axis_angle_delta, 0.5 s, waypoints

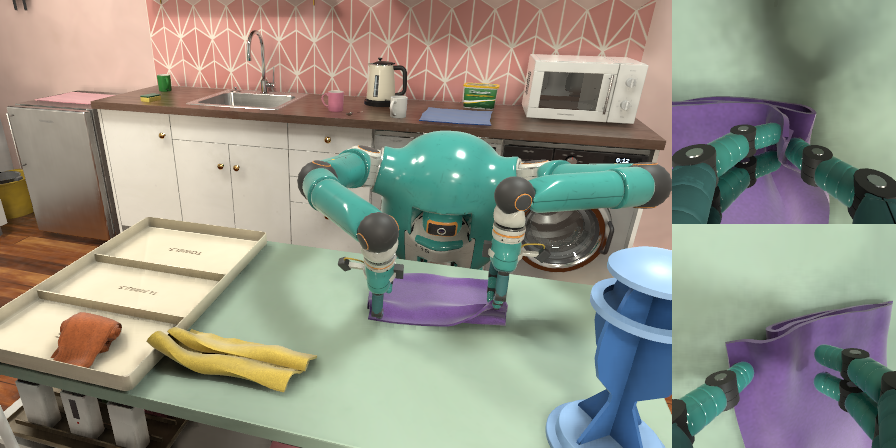R 550 -92 833, -46 -2 -89, -88 -5 46, 45, tips 0 -32 145, 12 31 147, -12 30 146. L 513 143 850, -2 0 -100, 100 2 -2, 1, tips 0 9 143, 12 -9 145, -12 -9 145. Base. Camera 1436 46 1408, -88 -24 -41, -27 96 1

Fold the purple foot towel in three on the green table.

right position: 0.6 -0.1 -0.3; rotation: -0.45 0.89 0.05 0.8; gripper: 4.5; thumb: 0.0 0.0 0.0; index: 0.0 0.0 0.0; middle: 0.0 0.0 0.0
left position: 0.6 0.0 0.1; gripper: 0.0; thumb: 0.0 -2.0 -1.1; index: 0.0 1.5 -0.7; middle: 0.0 1.6 -0.7
base: 0.0 0.0 0.0
